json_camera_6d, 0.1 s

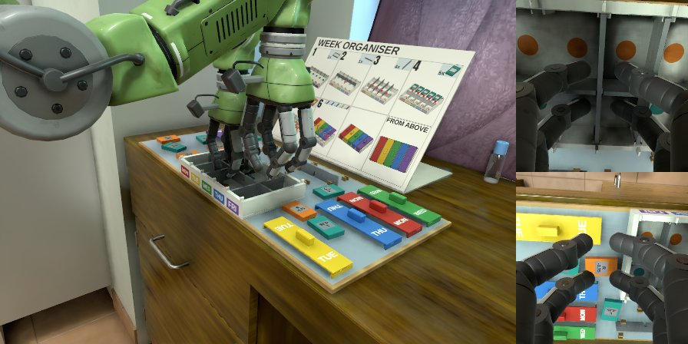R 24 -13 533, -5 92 38, -66 -31 68, 13, tips 18 -15 147, 18 14 146, -18 14 146, -18 -15 147. L -51 -11 712, -5 92 38, -62 -33 71, 18, tips 19 17 147, 18 -17 147, -18 -17 146, -18 17 146. Base. Camera 309, 4 -92 -39
{"right": {"position": [0.024, -0.013, 0.533], "rotation": [-0.746, 0.221, -0.629, -0.665, -0.313, 0.678], "gripper": 0.013, "thumb": [0.018, -0.015, 0.147], "index": [0.018, 0.014, 0.146], "middle": [-0.018, 0.014, 0.146], "ring": [-0.018, -0.015, 0.147]}, "left": {"position": [-0.051, -0.011, 0.712], "rotation": [-0.783, 0.205, -0.587, -0.620, -0.329, 0.712], "gripper": 0.018, "thumb": [0.019, 0.017, 0.147], "index": [0.018, -0.017, 0.147], "middle": [-0.018, -0.017, 0.146], "ring": [-0.018, 0.017, 0.146]}, "base": [0.000, 0.000, 0.000]}

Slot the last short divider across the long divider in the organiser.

{"right": {"position": [0.051, -0.029, 0.576], "rotation": [-0.488, 0.311, -0.815, -0.871, -0.230, 0.434], "gripper": 0.013, "thumb": [0.018, -0.015, 0.146], "index": [0.018, 0.014, 0.147], "middle": [-0.018, 0.015, 0.147], "ring": [-0.018, -0.015, 0.146]}, "left": {"position": [-0.058, -0.047, 0.726], "rotation": [-0.624, 0.273, -0.732, -0.780, -0.274, 0.563], "gripper": 0.028, "thumb": [0.019, 0.022, 0.147], "index": [0.018, -0.022, 0.147], "middle": [-0.018, -0.022, 0.147], "ring": [-0.018, 0.022, 0.146]}, "base": [0.000, 0.000, 0.000]}
